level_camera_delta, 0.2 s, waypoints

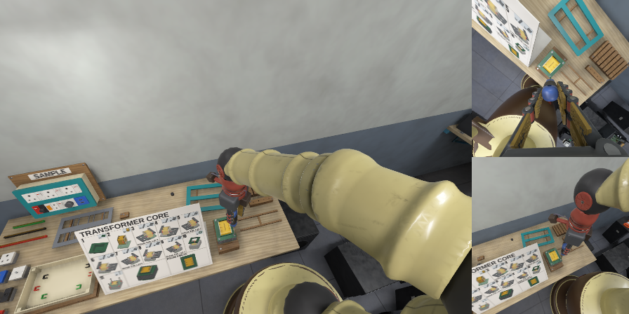R -4 640 295, -1 100 0, 50 0 87, 31. Base. Camera 1687, 0 75 66, 100 0 0

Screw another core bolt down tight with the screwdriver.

R501498501500468500495 B500500500
